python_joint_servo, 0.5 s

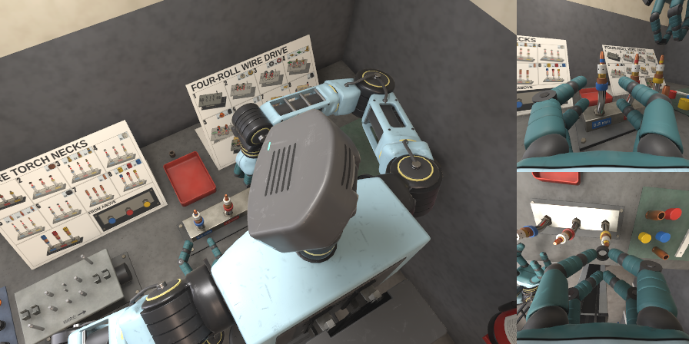R joints 77 30 -77 123 -96 102 -3, 341 -48 228, 0 -1 -100, 8 -100 1, 14, tips 18 -15 130, 19 15 131, -19 6 130, -19 -5 130. L joints 29 55 -121 112 -101 -91 -141, 290 151 120, 90 -38 22, -39 -92 0, 42, tips 19 29 131, 19 -30 132, -19 -29 131, -19 29 131. Torso joints 780. Base. Camera -88 165 1079, 45 -23 -86, -49 -87 -2
right.servo_j([1.343, 0.515, -1.349, 2.139, -1.679, 1.772, -0.058])
right.gripper.move(0.014)
right.move_thumb(0.018, -0.015, 0.130)
right.move_index(0.019, 0.015, 0.131)
right.move_middle(-0.019, 0.006, 0.130)
right.move_ring(-0.019, -0.005, 0.130)
left.servo_j([0.509, 0.966, -2.106, 1.947, -1.766, -1.596, -2.456])
left.gripper.move(0.042)
left.move_thumb(0.019, 0.029, 0.131)
left.move_index(0.019, -0.030, 0.132)
left.move_middle(-0.019, -0.029, 0.131)
left.move_ring(-0.019, 0.029, 0.131)
torso.move(0.780)
base.move(0.000, 0.000, 0.000)

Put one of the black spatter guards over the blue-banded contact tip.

right.servo_j([1.386, 0.047, -1.417, 1.760, -1.730, 1.748, 0.024])
right.gripper.move(0.000)
right.move_thumb(0.018, -0.007, 0.128)
right.move_index(0.019, 0.001, 0.126)
right.move_middle(-0.019, -0.007, 0.124)
right.move_ring(-0.019, 0.008, 0.124)
left.servo_j([0.510, 0.967, -2.106, 1.947, -1.768, -1.595, -2.455])
left.move_index(0.019, -0.029, 0.131)
left.move_middle(-0.019, -0.028, 0.131)
